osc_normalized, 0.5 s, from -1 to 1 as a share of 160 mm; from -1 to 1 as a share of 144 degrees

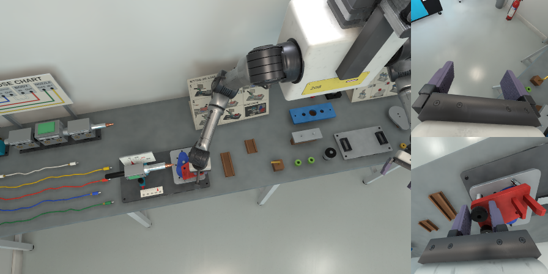R 110 -461 121, -1 0 -100, -13 -99 0, 37. L 372 277 320, 59 -58 -56, -73 -69 -5, 94. Base. Camera 538 -514 1411, -42 8 -91, 21 98 -1

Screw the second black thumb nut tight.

[0.005, -0.001, 0.002, -0.001, -0.002, 0.237, 0.21, 0.000, 0.000, 0.000, 0.000, 0.000, 0.000, -1.00, 0.000, 0.000, 0.000]
